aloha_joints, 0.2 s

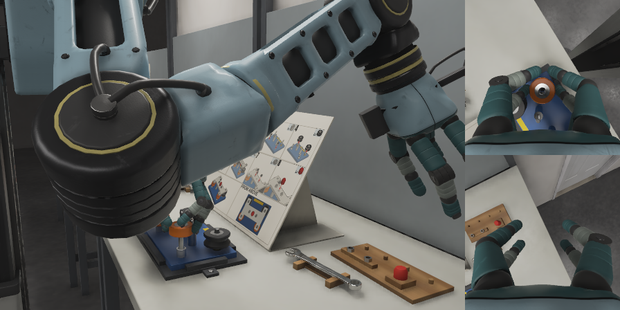R joints -19 45 26 133 -142 95 -54, 403 -426 225, 43 -20 -88, -42 -91 0, 59, tips 19 -38 131, 19 38 131, -19 38 131, -19 -38 131. L joints 15 23 -64 120 -132 85 -140, 201 -55 90, -27 -43 -86, -85 53 1, 8, tips 19 15 128, 19 -9 126, -19 -27 131, -19 27 131. Torso joints 842. Base. Camera -11 -735 353, 42 89 -19, 90 -43 0
[0.262, 0.408, -1.123, 2.099, -2.304, 1.477, -2.436, 0.07, 0.019, 0.015, 0.128, 0.019, -0.009, 0.126, -0.019, -0.027, 0.131, -0.019, 0.027, 0.131, -0.326, 0.782, 0.448, 2.317, -2.476, 1.660, -0.944, 0.53, 0.019, -0.038, 0.131, 0.019, 0.038, 0.131, -0.019, 0.038, 0.131, -0.019, -0.038, 0.131, 0.842, 0.000, 0.000, 0.000]

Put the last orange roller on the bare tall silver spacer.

[0.256, 0.411, -1.131, 2.083, -2.312, 1.458, -2.447, 0.07, 0.019, 0.015, 0.128, 0.019, -0.009, 0.126, -0.019, -0.008, 0.126, -0.019, 0.008, 0.125, -0.326, 0.782, 0.448, 2.317, -2.476, 1.660, -0.943, 0.53, 0.019, -0.038, 0.131, 0.019, 0.038, 0.131, -0.019, 0.038, 0.131, -0.019, -0.038, 0.131, 0.842, 0.000, 0.000, 0.000]
